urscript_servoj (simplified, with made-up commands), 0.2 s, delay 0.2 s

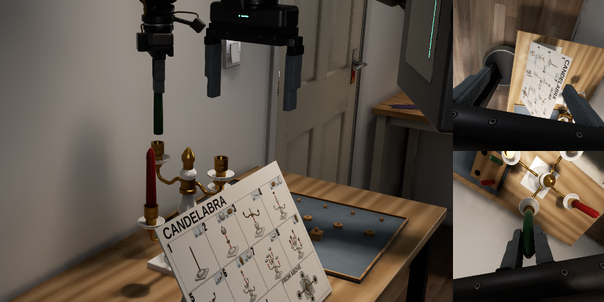R joints 110 15 -121 71 -72 27 127, 629 -211 1202, 0 0 -100, -31 95 0, 17. L joints 139 42 -122 127 -72 30 -130, 419 294 1308, 0 0 -100, 87 -50 0, 110. Torso joints 930. Camera 399 1166 1507, 5 -95 -31, -100 -7 3
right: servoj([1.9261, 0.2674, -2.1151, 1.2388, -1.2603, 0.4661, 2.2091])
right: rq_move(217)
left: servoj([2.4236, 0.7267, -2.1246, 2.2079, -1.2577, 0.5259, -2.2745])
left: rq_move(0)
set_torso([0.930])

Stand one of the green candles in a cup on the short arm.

right: servoj([1.8891, 0.2669, -2.1135, 1.2344, -1.2400, 0.4372, 2.2150])
right: rq_move(235)
